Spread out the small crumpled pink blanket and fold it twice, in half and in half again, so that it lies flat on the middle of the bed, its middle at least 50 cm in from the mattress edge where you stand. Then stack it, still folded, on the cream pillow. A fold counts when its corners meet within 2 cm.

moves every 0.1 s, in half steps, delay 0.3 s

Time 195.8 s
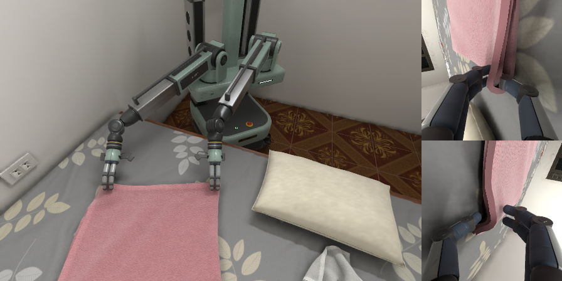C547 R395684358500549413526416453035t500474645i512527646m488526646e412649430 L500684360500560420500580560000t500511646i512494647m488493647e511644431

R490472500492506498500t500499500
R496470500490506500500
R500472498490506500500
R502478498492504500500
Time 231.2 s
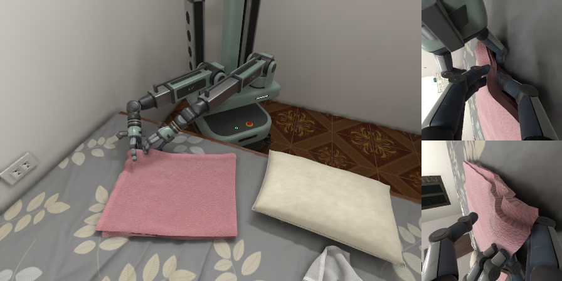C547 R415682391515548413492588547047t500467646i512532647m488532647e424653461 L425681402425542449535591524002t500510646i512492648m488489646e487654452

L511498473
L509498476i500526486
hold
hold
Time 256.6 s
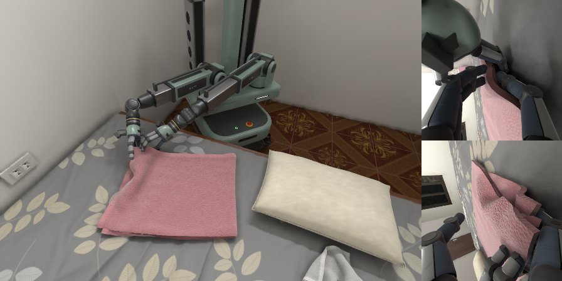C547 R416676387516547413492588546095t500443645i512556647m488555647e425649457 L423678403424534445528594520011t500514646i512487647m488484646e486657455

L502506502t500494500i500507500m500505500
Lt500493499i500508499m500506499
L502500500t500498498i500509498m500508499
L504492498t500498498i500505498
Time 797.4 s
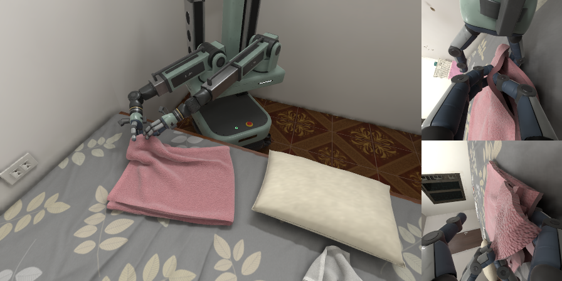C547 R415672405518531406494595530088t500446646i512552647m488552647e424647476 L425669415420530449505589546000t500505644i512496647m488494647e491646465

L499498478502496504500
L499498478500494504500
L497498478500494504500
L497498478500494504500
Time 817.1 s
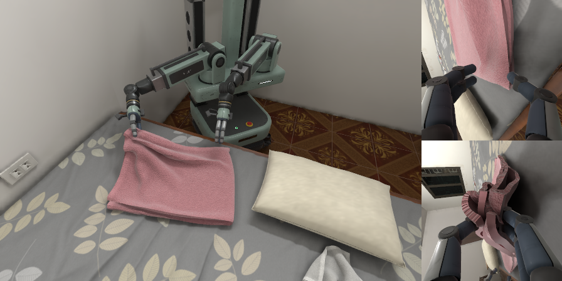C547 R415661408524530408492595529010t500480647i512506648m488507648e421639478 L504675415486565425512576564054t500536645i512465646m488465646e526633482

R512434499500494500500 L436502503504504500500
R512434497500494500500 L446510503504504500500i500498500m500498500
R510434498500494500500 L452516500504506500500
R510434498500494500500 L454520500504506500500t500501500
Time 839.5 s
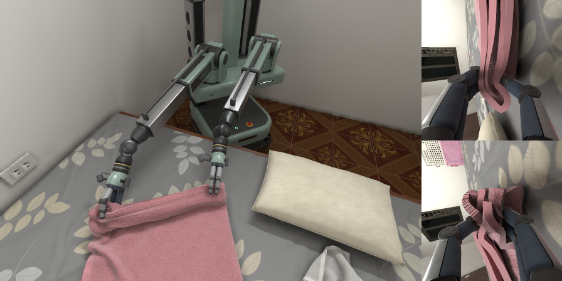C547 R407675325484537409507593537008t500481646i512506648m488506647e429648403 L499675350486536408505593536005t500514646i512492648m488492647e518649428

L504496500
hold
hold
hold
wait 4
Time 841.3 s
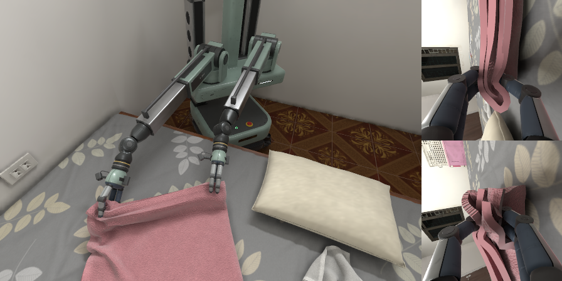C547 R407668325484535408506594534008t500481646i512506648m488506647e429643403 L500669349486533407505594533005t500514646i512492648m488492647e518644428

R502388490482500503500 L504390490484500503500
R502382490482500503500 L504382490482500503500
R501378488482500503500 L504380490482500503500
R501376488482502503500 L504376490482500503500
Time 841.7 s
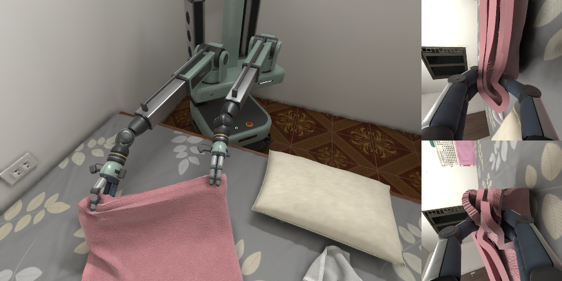C547 R407652323483527405505596527009t500481646i512506648m488506647e430632403 L500652347486526404504597525005t500514646i512492648m488492647e518633428

R501376488482502503500 L503378488482500503500
R501378488482500503500 L504380490482500501500
R503382488482500503500 L504382490482500501500
R504388490482500503500 L504386490482500503500
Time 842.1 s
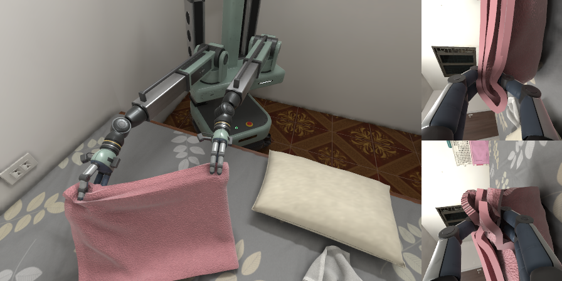C547 R407632320483517403503599517009t500480646i512506648m488506647e430620402 L500632345486516402502599516005t500514646i512492648m488492647e519621427

R504392490482500503500 L504394490482500503500
R502402492484500503500 L504402490484500503500
R502410492486500503500 L504410492486500503500
R502422492488500503500 L504424494488500503500
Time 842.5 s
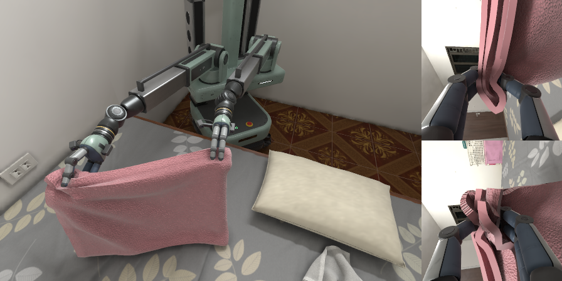C547 R408612318482507402502600507008t500480647i512505648m488506647e430609400 L500612343486506401501600506005t500513646i512491648m488492647e519610426

R502436494490500502500 L504436496490500500500
R502458496 L502458498
L502478500496500500500
hold
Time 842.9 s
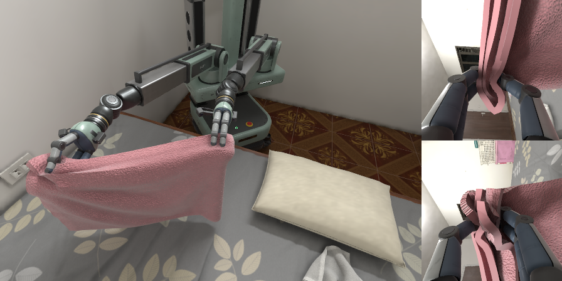C547 R408598317483500402500600500008t500480647i512505647m488505647e430601399 L500598341485498401500600498005t500513646i512491648m488492647e519602424

hold
hold
hold
hold
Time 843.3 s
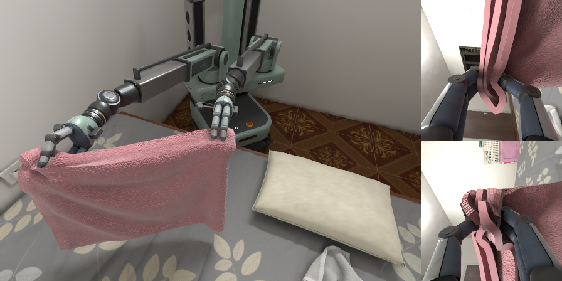C547 R408594316483498402500600498008t500480647i512505647m488505647e430599399 L500594341485496401500600496005t500513646i512491648m488492647e519601424

hold
hold
hold
hold
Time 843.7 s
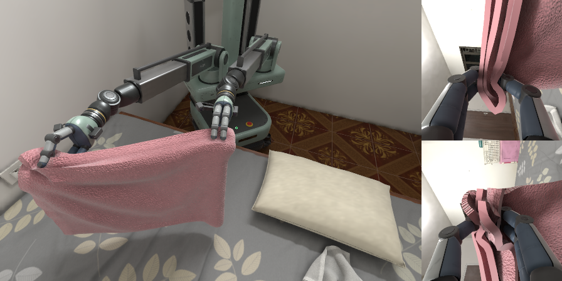C547 R408594316483498402500600498008t500480647i512505647m488505647e430600399 L500594341485496401500600496005t500513646i512491648m488492647e519601424

hold
hold
R485510603512500497500 L487510603514500499500
R470526704526500495500 L470526704528500497500
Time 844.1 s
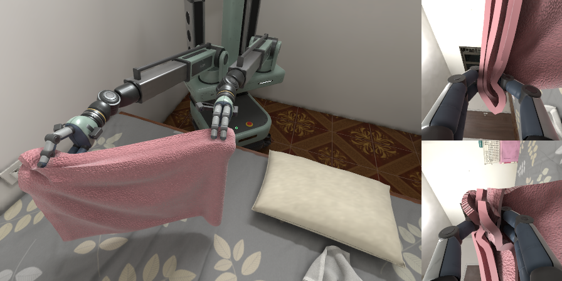C547 R408594316483498402500600498008t500480647i512505647m488505647e430600399 L500594341485496401500600496005t500513646i512491648m488492647e519601424

R454554791540502494500 L454556791540502494500
R451594819548502492500 L451598817548502492500
R456564792544500492500 L456564788542500494500
R472418700516500497500 L471418696516500497500
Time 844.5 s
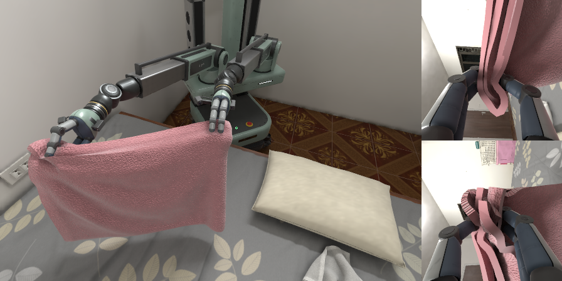C547 R404597336483506402501600506008t500480647i512505648m488505647e428598423 L497597361486505401500600505005t500513646i512491648m488492647e517599449

R495326556490500502500 L495326552490500500500
R522390371476500505500 L524392369476500503500
R543516234472500503500 L543516232472498503500
R554602165472500503500 L556600165472498505500
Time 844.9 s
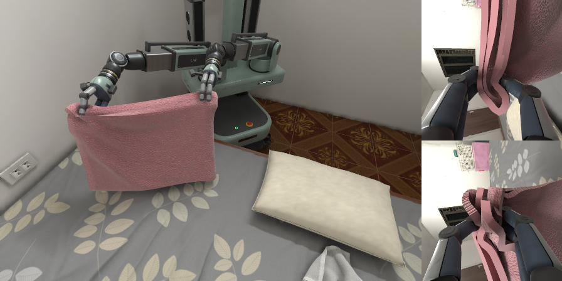C547 R398599380483524404504597524009t500481646i512506648m488507647e425589455 L490599404485523404503597522005t500514646i512492648m488492647e514590481

R556614171472500505500 L558616169472500505500
R543570262478502505500 L544572260476502503500
R526530367486502503500 L528534365
R512608451504502498500 L512610449504502500500
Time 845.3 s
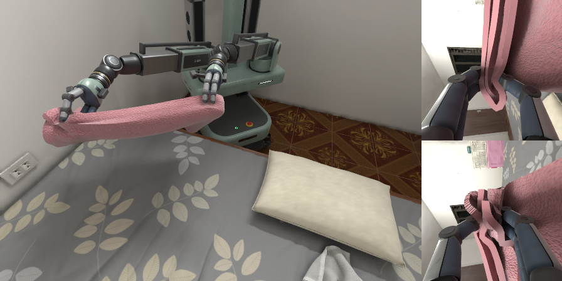C547 R404598338483509402502600509008t500480646i512506648m488506647e428601412 L496598363486508401501600507005t500513646i512491648m488492647e517601438

R503740488524502495500 L505744486526502497500
R501856512540500494500 L500858510540500494500
R496878532544500494500 L497880530544500494500
R496776536534500494500 L498778536534500494500
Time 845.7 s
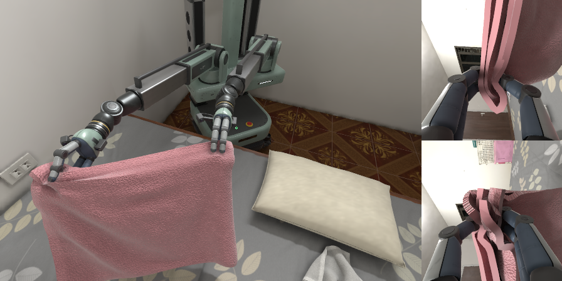C547 R408613314483504402501600504008t500480647i512505648m488505647e430618396 L501613339485503401500600503004t500513646i512491648m488492647e519618422

R497646524 L499648524
R500546510 L500548510
hold
hold
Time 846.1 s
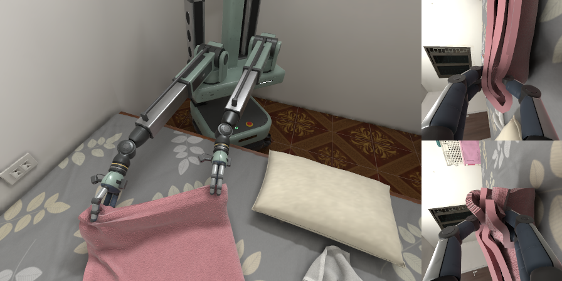C547 R408670318483526405504597525008t500481646i512506648m488506647e429651398 L500670342486525404504597524005t500514646i512492648m488492647e519652424

hold
hold
hold
hold
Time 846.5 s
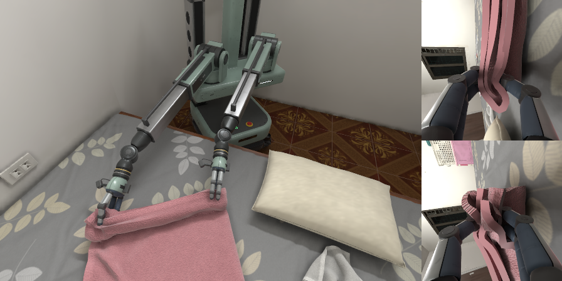C547 R408674319483528405505596527008t500481646i512506648m488506647e429652399 L500674343486527405504596526005t500514646i512492648m488492647e518653424

hold
R498500506502498500500 L500500504504500500500
R497502512504496500500 L500504506506500500500
R495506520506492500500 L498508508508500500500
R495508526506488500500 L498512510510500500500
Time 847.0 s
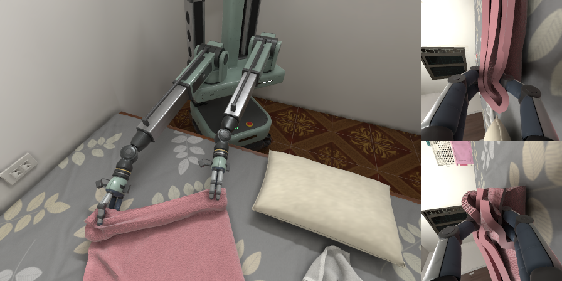C547 R408674319484528405505596528008t500481646i512506648m488506647e429652399 L500674343486527405504596527005t500514646i512492648m488492647e518653424

R493512530508486500500 L497514512512500499500
R494514532510484500500 L497514514514500497500
R492514534510484500500 L497516514514500497500
R492514534512484499500 L497516514516502497500
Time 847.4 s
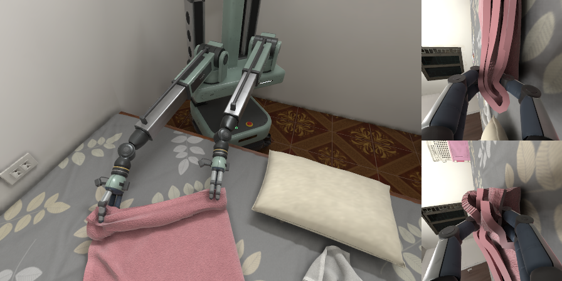C547 R407675322488531406503595531008t500481646i512506648m488506647e427651401 L500676344486531406504595531005t500514646i512492648m488492647e518652424

R494514534512484499500 L497518514516502499500
R492514534512484499500 L495516514516500499500
R492514532510484500500 L497516512514500497500m500523488
R493512528508484500500 L496514510512500497500
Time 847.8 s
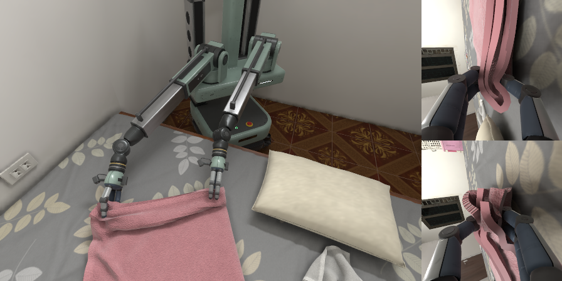C547 R406679329498537407500593537008t500481646i512506648m488507648e420651406 L499680347486541410506591540005t500514646i512492647m488493647e517650425

R493510524508488500500 L496512510510500498500
R497506520506490500500 L496510508510500500500
R499502514
Lt500469482
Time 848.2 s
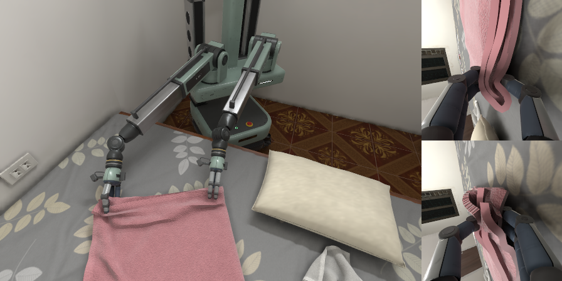C547 R404682334507542410497591542008t500481646i512506648m488507648e415651410 L498683349487547413507588547005t500514646i512492647m488493647e516650425

L502500502
hold
hold
hold
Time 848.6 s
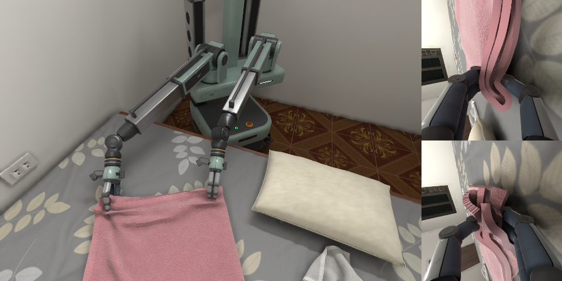C547 R404682336509544410496590543008t500481646i512506648m488507648e413651411 L498684350487550414507587549005t500514646i512493647m488493647e516649425

hold
R500496500
hold
R500496500496498500500 L502498500498500500500
R500496502490498500500 L502500500494500500500
R500496502484500499500 L502500500492500500500
R500496502484500499500 L500500502492500500500i500524487
R502494500t500511497i500492496m500493497 L500496500494500500500t500475487i500518491m500517492
R500492500494500500500t500507498i500501497m500501498 L500494498t500489495i500505496m500504497
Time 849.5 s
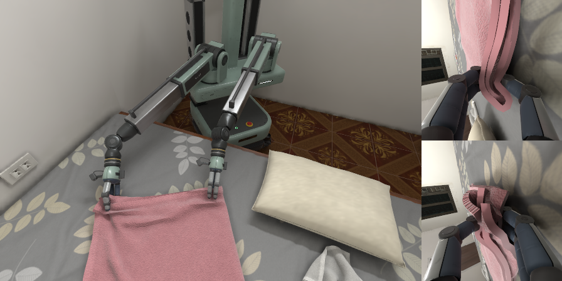C547 R404682336509542410496591541008t500481646i512506648m488507648e413652411 L498684350487549414507587548005t500514646i512492647m488493647e516650425

R502488498t500504500i500507499m500506499 L500492496t500498499i500496499m500495500
R502488498t500502499i500509498m500508498 L502492496t500501499i500493499m500493500
R502488498t500500499i500508498m500508498 L502492496t500502499i500493500m500493500
R502490498t500498499i500507498m500508498 L502492496t500504499i500493500m500493500
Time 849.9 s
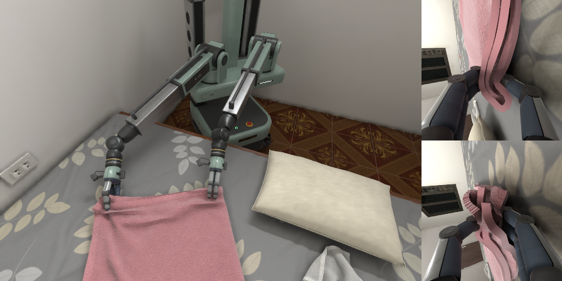C547 R404681336510535407496594535010t500482646i512509648m488509648e413655412 L498684350487545412507589545007t500515646i512491647m488491647e516651426

R500490498t500496499i500507499m500507499 L500492498502500500500t500504499i500494499m500493499
R500490498t500493500i500508500m500509500 L500492498t500505500i500495500m500495500
R502490498t500495500i500504500m500504500 L500492498t500503500i500498500m500498500
R502490498t500494501i500503501m500503501 L500492496t500504500i500497500m500497500
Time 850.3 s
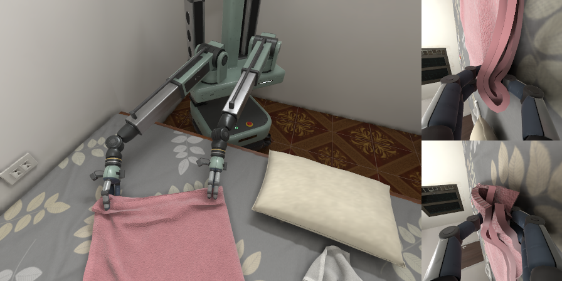C547 R404680335509534407496594534020t500482645i512519646m488519646e413654412 L498683349487545412507589545018t500518645i512483647m488483647e516650425

R502490498 L500492496i500498500
R500490498t500495500i500503500m500503500 L500492496t500504500i500496500m500496500
R502490498m500502500 L500492498t500503500
R502490498t500496500i500504500m500504500 L502494498502500500500t500503500i500497500m500497500
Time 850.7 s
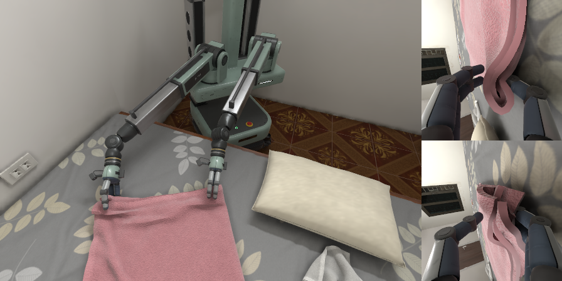C547 R404679335510534407496594534032t500476645i512525646m488525646e413653412 L498682349487546412507589545025t500522645i512479646m488479647e516650425

R500494498504502500500t500497500 L502496502504500500500i500498500
R498500498508506502500t500496500i500504500m500504500 L502500506506502500500t500502500i500498500m500498500
R496502500512508501500 L500504510506502500500t500501500
R496504500514510501500t500496500i500503500m500503500 L500504510508502500500t500501500i500498500m500498500
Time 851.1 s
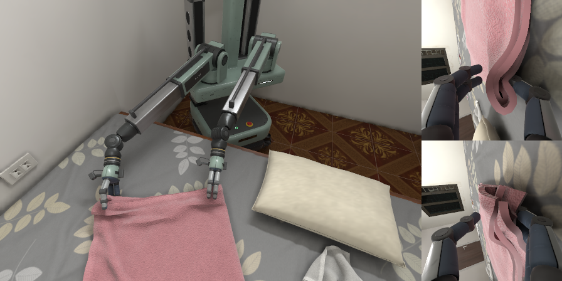C547 R404678334510534407496594534040t500471645i512528646m488528646e413652411 L498681348487546412507589546033t500526645i512476646m488476647e516649424

R496504500514510501500i500502500m500502500 L500504510508502500500m500499500
R496504498512508501500t500497500i500503500m500503500 L503504512508502500500t500501500m500499500
R496506498512508501500 L503502516506502500500
R496506500512508501500t500498500i500503500m500502500 L503500518506500500500t500501500i500499500m500499500
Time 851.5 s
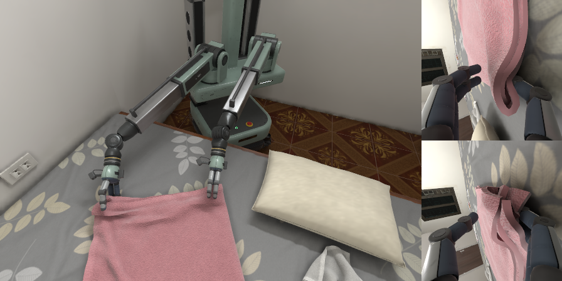C547 R403679334505541409498591541048t500467646i512532647m488532647e415649410 L498682349486550414508587549037t500528645i512474647m488474647e516647424

R490504506510508500500 L503500520506500500500
R484500511508506500500m500501500 L503500522506500500500t500501500m500499500
R479498515506504500500t500499500m500501500 L503498522506500500500
R479498517506502500500t500499500i500501500 L501498524506500498500t500501500i500499500m500499500
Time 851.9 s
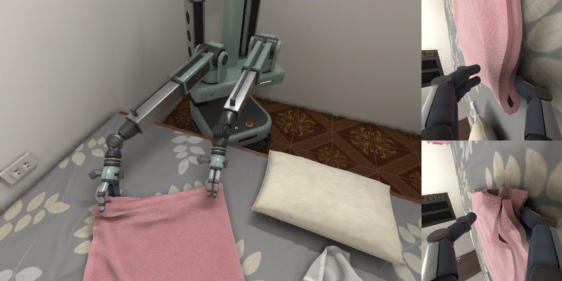C547 R402680334500547412499588547053t500464646i512535647m488535647e416647408 L498683352486553417508585553039t500529645i512473647m488473647e517646426

R479498517506502500500m500501500 L501498522506500498500
R479498517t500499500m500501500 L503498522506500500500i500499500m500499500
R477498517504502500500t500499500m500501500 L505498522506500500500
R477498519504502500500i500501500m500501500 L505498522506500500500t500501500i500499500m500499500
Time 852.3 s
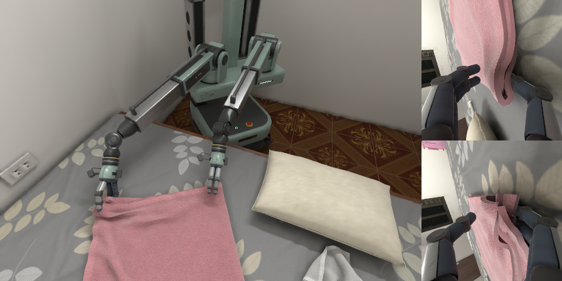C547 R399681336499550414501586550055t500464645i512536647m488535646e414646409 L499683355486556418509583555040t500529645i512472647m488472647e517645428

R479498517506502502500t500499500m500501500 L503490518
R481496517 L501480514504500500500i500499500m500499500
R483488517 L500472510
R487478517500498500500 L502470510i500499500m500499500
